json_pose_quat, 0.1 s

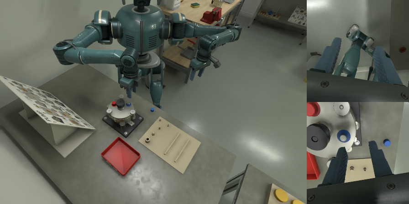R 436 -56 185, 0 0 -100, -85 53 0, 35. L 312 306 182, -1 0 -100, 47 -88 0, 52. Base. Camera 977 -28 777, -63 10 -77, 8 100 6
{"right": {"position": [0.436, -0.056, 0.185], "rotation": [0.000, -0.483, 0.876, -0.002], "gripper": 0.035}, "left": {"position": [0.312, 0.306, 0.182], "rotation": [0.000, -0.970, -0.243, 0.004], "gripper": 0.052}, "base": [0.000, 0.000, 0.000]}

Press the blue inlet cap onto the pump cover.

{"right": {"position": [0.425, -0.004, 0.144], "rotation": [0.000, -0.530, 0.848, -0.002]}, "left": {"position": [0.312, 0.306, 0.181]}}
